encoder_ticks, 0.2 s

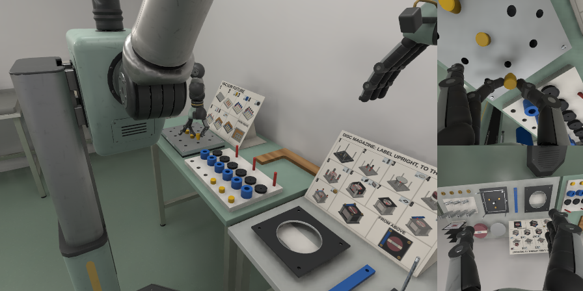R joints -3 144 -3 89 -84 54 2, 402 -537 499, 0 0 -100, 0 100 0, 126, tips 0 -75 145, 23 74 147, 0 74 147, -23 74 147. L joints 95 65 -117 104 -67 -3 -97, 462 397 69, -1 0 -100, 71 -70 -1, 18, tips 0 19 144, 23 -84 143, 0 -17 146, -23 -88 141. Torso joints 849. Base. Camera -68 -729 622, 45 77 -45, 87 -50 1
2012,3689,2015,3055,1096,2666,2069,126,0,-75,145,23,74,147,0,74,147,-23,74,147,3127,2784,713,3227,1281,2012,945,18,0,19,144,23,-84,143,0,-17,146,-23,-88,141,849,0,0,2048

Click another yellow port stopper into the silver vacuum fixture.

2013,3689,2014,3055,1096,2666,2069,126,0,-75,145,23,74,147,0,74,147,-23,74,147,3110,2784,707,3191,1302,2011,911,3,0,7,140,23,-84,142,0,1,139,-23,-89,140,849,0,0,2048
